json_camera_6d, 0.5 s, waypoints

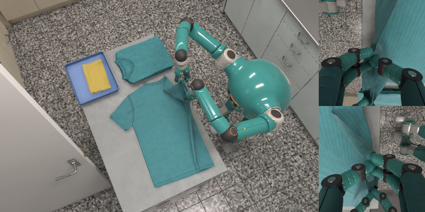R 142 -149 1834, 10 54 83, 90 -40 16, 0, tips 0 -5 143, 12 6 145, -12 6 145. L 187 -49 1809, -6 25 97, -90 40 -16, 0, tips 0 4 142, 12 -6 145, -12 -6 144. Base. Camera 1794, -1 -40 -92
{"right": {"position": [0.142, -0.149, 1.834], "rotation": [-0.419, -0.737, 0.530, 0.903, -0.401, 0.155], "gripper": 0.000, "thumb": [0.000, -0.005, 0.143], "index": [0.012, 0.006, 0.145], "middle": [-0.012, 0.006, 0.145]}, "left": {"position": [0.187, -0.049, 1.809], "rotation": [0.426, 0.881, -0.206, -0.903, 0.399, -0.162], "gripper": 0.000, "thumb": [0.000, 0.004, 0.142], "index": [0.012, -0.006, 0.145], "middle": [-0.012, -0.006, 0.144]}, "base": [0.000, 0.000, 0.000]}

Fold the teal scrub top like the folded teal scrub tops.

{"right": {"position": [0.154, -0.157, 1.833], "rotation": [-0.419, -0.738, 0.529, 0.902, -0.403, 0.153], "gripper": 0.000, "thumb": [0.000, 0.006, 0.137], "index": [0.012, -0.003, 0.141], "middle": [-0.012, -0.003, 0.141]}, "left": {"position": [0.195, -0.053, 1.810], "rotation": [0.426, 0.881, -0.206, -0.903, 0.399, -0.159], "gripper": 0.000, "thumb": [0.000, -0.005, 0.137], "index": [0.012, 0.003, 0.141], "middle": [-0.012, 0.002, 0.141]}, "base": [0.001, 0.000, 0.000]}
